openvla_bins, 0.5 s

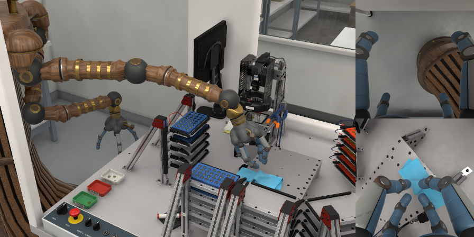R 324 172 1666, 45 87 23, -73 21 65, 30, tips 0 -25 179, 25 0 178, 0 25 178, -25 0 178. L -333 143 2312, 0 87 50, 23 48 -84, 195, tips 0 110 179, 110 0 179, 0 -110 179, -110 0 179. Camera 1950, -1 -87 -49

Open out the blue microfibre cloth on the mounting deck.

128 128 128 128 128 128 41 128 111 128 125 128 128 128 113 121 130 128 128 128 128 128 128 128 128 255 128 128 128 128 128 128 128 128 128 128 128 128
